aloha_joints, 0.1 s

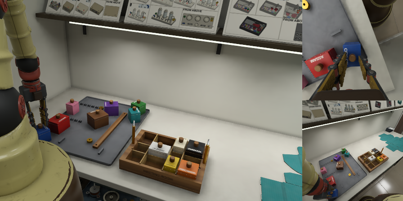R joints -62 13 42 100 -1 26 150, 256 416 954, 1 -1 -100, -100 -5 0, 34. Torso joints 344. Base. Camera -55 -549 1545, 65 61 -45, 71 -70 6
[-1.078, 0.220, 0.730, 1.749, -0.023, 0.446, 2.624, 0.26, 0.344, 0.000, 0.000, 0.000]

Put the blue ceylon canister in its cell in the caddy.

[-1.074, 0.223, 0.737, 1.750, -0.012, 0.429, 2.611, 0.26, 0.344, 0.000, 0.000, 0.000]
